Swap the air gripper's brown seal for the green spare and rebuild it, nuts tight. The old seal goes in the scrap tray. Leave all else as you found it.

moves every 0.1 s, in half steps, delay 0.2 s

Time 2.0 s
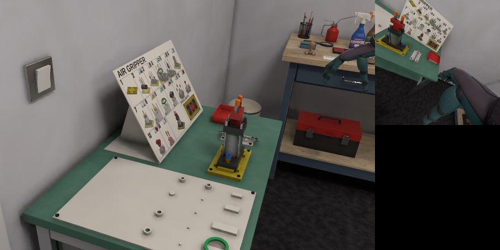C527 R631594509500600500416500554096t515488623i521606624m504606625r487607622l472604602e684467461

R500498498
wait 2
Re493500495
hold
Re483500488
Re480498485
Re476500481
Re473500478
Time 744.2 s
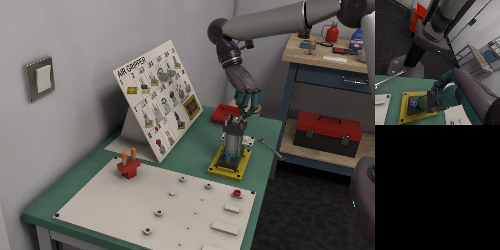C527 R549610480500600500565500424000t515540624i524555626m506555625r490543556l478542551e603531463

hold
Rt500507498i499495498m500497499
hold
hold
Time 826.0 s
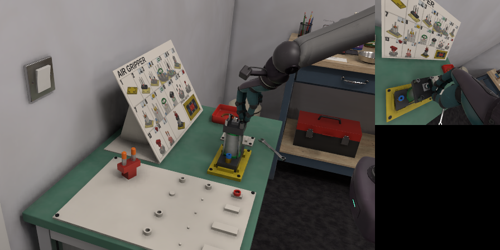C527 R550613479500600500458500591002t515539624i524555625m507555625r490540563l479540556e636515430

R502500502500578500500r500500497l500500498
R502500502500600500500
R502500502500616498500m500497498r499501497l500501498
R502500500500628498500
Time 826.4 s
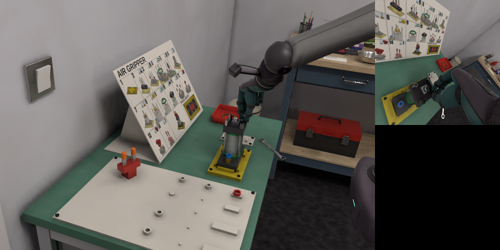C527 R550613479500600499492501600001t515538624i524555625m506554624r491540559l479540554e629516430

R502500500500636498500
R502500500500640498500t501511496r500501498l500501498
R502500500500640498500
R502500502500640498500
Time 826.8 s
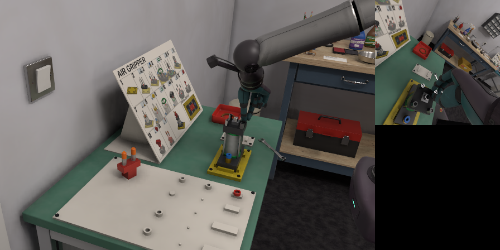C527 R550613479499600500559501580001t515538624i524555625m506554624r490541557l478541552e610521429

R504500502500640498500m500497499r500502499
R502500502498634498500t502508498i499497499m500498499r500501500
R502500500498598498500t502503500i500499500m500499500e449534534
R502500500498556500500t501499500i500501500m500501500r500499500
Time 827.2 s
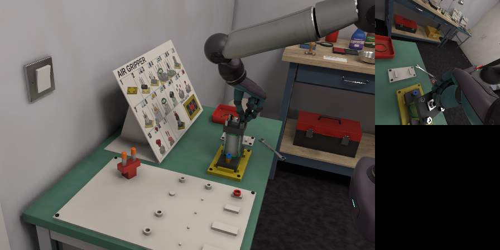C527 R550613479500600501599500517001t514539624i524555625m506555625r490543556l478542551e595528432

Rt501497500i500503500m500503500r500499500
Rt501495500i500504500m500504500
Rm500503500
hold
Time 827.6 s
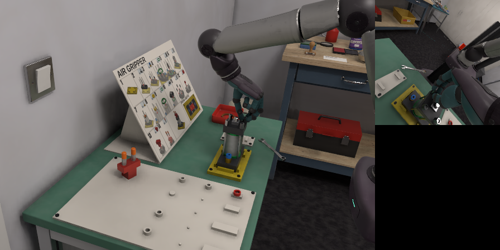C527 R550613479500600500600500493006t514537624i524558625m506558625r490542556l478542551e592531435

Rt501495501i500501500
hold
Rt502494501
Rt502493501
hold
Rt502493502
Rt502493502
Rt502493502
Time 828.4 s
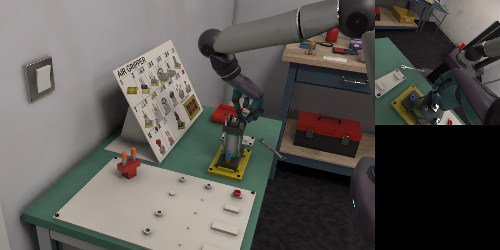C527 R550613479500600500600500493009t514535623i524560625m506559625r490542556l478542551e592531435

R502500502500498500500t502492502
R502492502500484500500
R500484502500460500500t502492502
R500476500500422502500
R502474498500388502500
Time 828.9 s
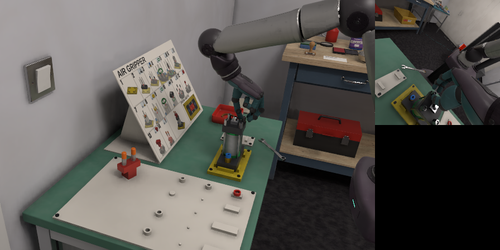C527 R550612479500600500600500500013t516532624i524560625m506559625r490542556l478542551e593530435

R504480499502364500500t499502500i500501500m500501500r500499502l500499501
R504488499502352500500t497504499
R502494498502346500500t498505499
R502496500502344500500t499503499m500501500r500498503l501498503
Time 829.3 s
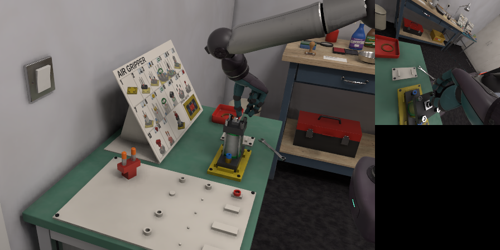C527 R550609479499600499579501562016t516530625i524560625m506560625r490541557l478541552e606523430

R502504498502344500500r500499505l501499505
R504514499502348500500r500500505l501499504
R504522497502366500500r500500503
R504524499502390500500m500501500r500500502l500500502
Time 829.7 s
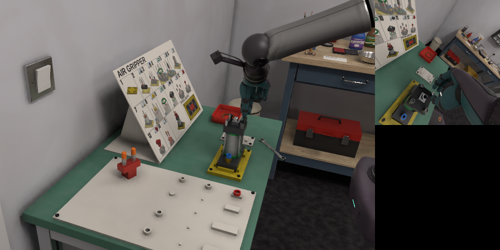C527 R550610479500600499506501600013t515533624i524561625m506561625r490540562l479539556e626516430

R504518499504428501500r500500502
R504510501502462502500i500501500l500500502
Rr500500502l500500502
hold
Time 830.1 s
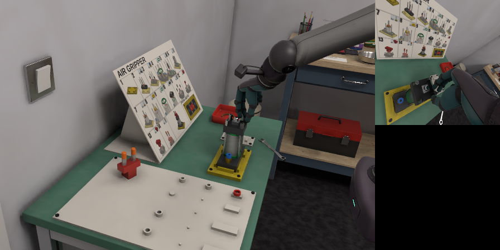C527 R550613479501600500460500592014t515533624i524561625m506562625r490540564l479539558e635515431

R502500500
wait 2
Rt500504500i500495500m500496500
hold
Rt500504500i500495500m500496500
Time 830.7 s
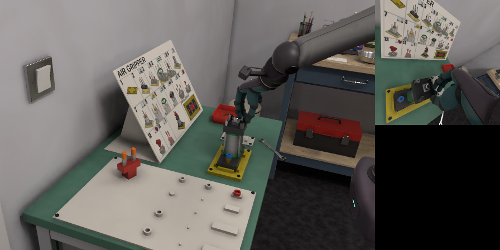C527 R550613479500600500458500591014t515533624i524562625m506562625r490540566l478539559e636515431

Rt500499500i500495500m500496500
Ri500495500m500496500
Ri500494500m500496500
Rt500501500i499499500m501500500
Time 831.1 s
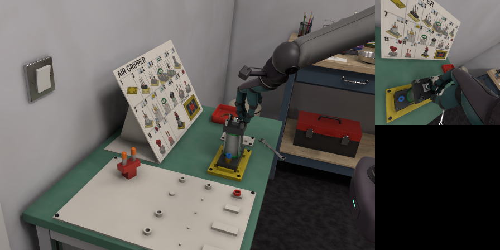C527 R550613479500600500458500591006t515535624i524555626m506556625r490540566l478539559e636515431

Rt501506499i499498499m500499499r500501499
Rt501511497i498497498m500497498r500500497l501500497
Rt501512496i499495497m499495497
R502498500500512500500t501510497r500500497
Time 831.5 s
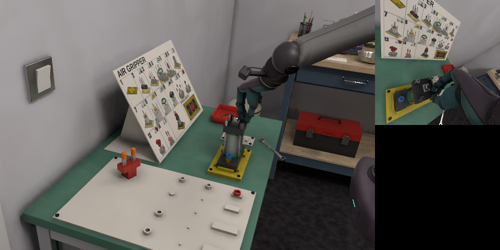C527 R550613479500600500458500591004t515536624i524553626m506555625r490540565l479539559e636515431

R502498500500536500500t501510497i499494498m500494498r500500497l501500498
R502496500500564500500i499496499m500494498l500500498
R502498500500588500500r500500497l500500498
R502498500500608500500t501510497m499493497r499500497l500500498
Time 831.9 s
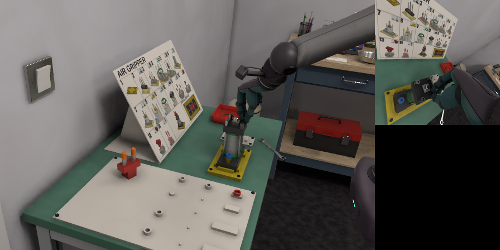C527 R550613479500600500472500596002t515537624i524551625m506556625r491540561l479539555e633515431

R502498500500622500500
R502498500500632498500m500492496r500501498l500501498
R502498500500638498500t502510497i499497499m500494497r500501498l500501498
R502500500500640498500
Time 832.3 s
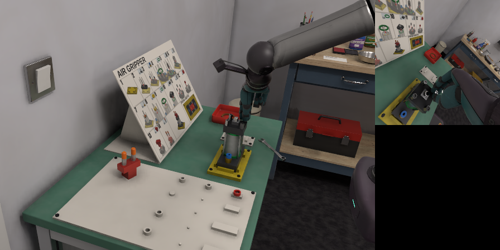C527 R550613479499600500534501594000t513538624i524550624m506555625r490540558l479540553e618518430

R502500500500640498500
R502500500500640500500t505509497m500493497r500501499l500501499
R502498500500640500500
R502498500498616500500
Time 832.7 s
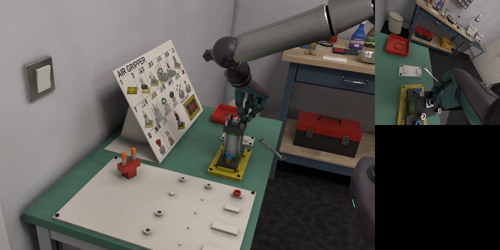C527 R550613479500600501590500543000t511539623i523549624m506556626r490541557l478541552e600526431

R502498500498574500500t507507498r499502499
R502498500498536500500t507505499i499499500
hold
R502500498t507507498m499491496
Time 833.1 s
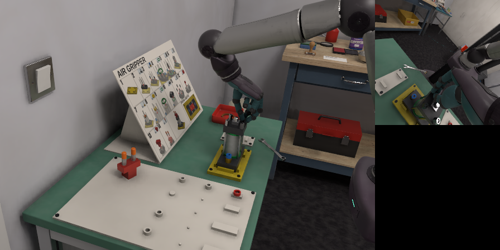C527 R550613479500600500600500494000t511539623i523549624m507557626r490543556l478541551e592531434

R502500498500502500500t508508498i499498499
Rt508509498
hold
Rt509509497m499491495
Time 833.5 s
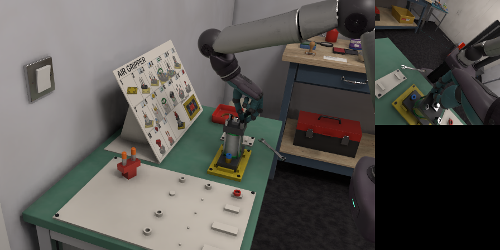C527 R550613479500600500600500492000t511539623i523549624m507557626r490543556l478541551e591531435

R502500500
hold
hold
hold
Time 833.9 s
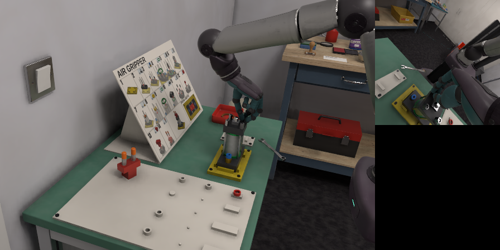C527 R550613479500600500600500492000t512539623i523549625m507556626r490543556l478541551e591531435

R502498500500500500500
hold
hold
hold
